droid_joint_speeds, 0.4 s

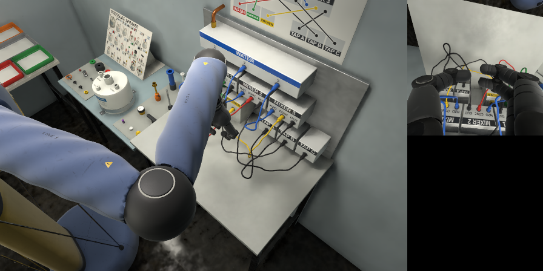R joints 90 69 -99 112 -74 -9 31, 684 -473 1099, 16 3 -99, -20 98 -1, 15, tips 0 -19 159, 15 18 160, -15 17 160. Torso joints 925. Base. Camera 254 -970 1961, 35 49 -80, 76 -64 -6

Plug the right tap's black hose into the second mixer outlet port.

[0.01, 0.11, 0.03, 0.15, 0.00, -0.04, 0.09, 0.73, 0.000, -0.038, 0.005, 0.000, 0.040, 0.008, 0.000, 0.043, 0.009, 0.000, 0.000, 0.000, -0.004]
